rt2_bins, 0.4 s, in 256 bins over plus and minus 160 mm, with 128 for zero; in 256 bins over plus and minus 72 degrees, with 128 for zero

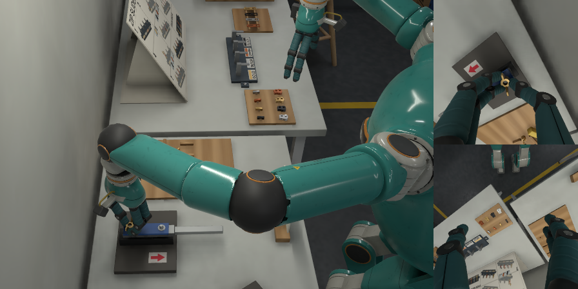R 368 -53 242, 0 0 -100, 0 100 0, 126, tips 0 -75 146, 12 74 147, -12 74 147. L 537 459 71, -1 0 -100, 99 -11 -1, 6, tips 0 13 146, 12 -12 147, -12 -8 146. Camera 79 996 971, 32 -65 -69, -88 -47 3

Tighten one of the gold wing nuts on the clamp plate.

0 128 128 128 128 128 128 0 128 128 128 128 128 128 128 128 128 128 128 128 128 128 53 255 128 127 127 128 129 128 128 128 128
